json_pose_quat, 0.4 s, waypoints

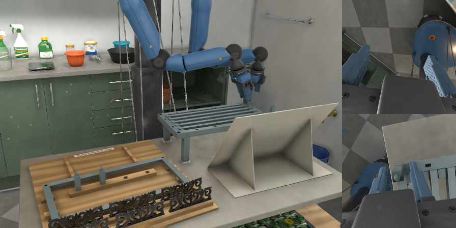R 381 240 1016, 7 38 -92, 99 -17 0, 36. L 267 408 968, -21 15 -97, 34 -92 -21, 94. Base. Camera 1412 -826 1492, -78 50 -37, 53 85 2
{"right": {"position": [0.381, 0.240, 1.016], "rotation": [0.126, -0.750, -0.632, -0.151], "gripper": 0.036}, "left": {"position": [0.267, 0.408, 0.968], "rotation": [0.091, -0.975, -0.181, 0.089], "gripper": 0.094}, "base": [0.000, 0.000, 0.000]}

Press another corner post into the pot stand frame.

{"right": {"position": [0.379, 0.225, 1.047], "rotation": [0.126, -0.752, -0.629, -0.152]}}
